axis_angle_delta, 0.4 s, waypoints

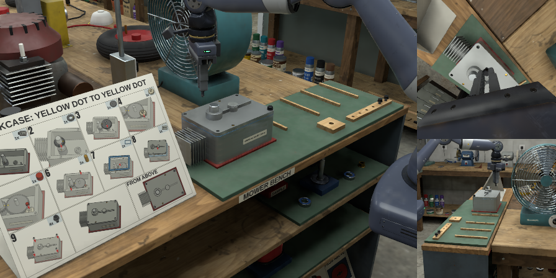R 650 112 183, -1 1 -100, 76 -65 -2, 12. Base. Camera -48 1046 653, 52 -71 -48, -81 -59 0

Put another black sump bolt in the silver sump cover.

position: 2.1 3.7 -2.2; rotation: 0.00 -0.03 1.00 4.7; gripper: 0.0
base: 0.0 0.0 0.0
